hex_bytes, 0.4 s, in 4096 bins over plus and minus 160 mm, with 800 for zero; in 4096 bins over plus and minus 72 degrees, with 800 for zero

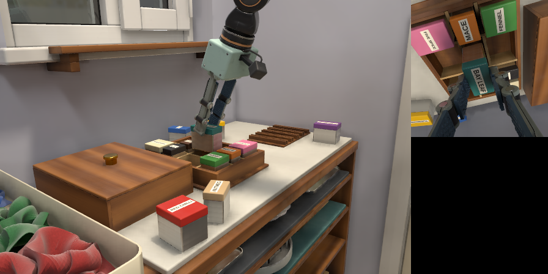R 1 172 726, -31 91 26, -64 0 -77, 34. Camera 1080, -1 27 96, 100 3 0

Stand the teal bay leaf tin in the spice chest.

8768068FE800800800D38
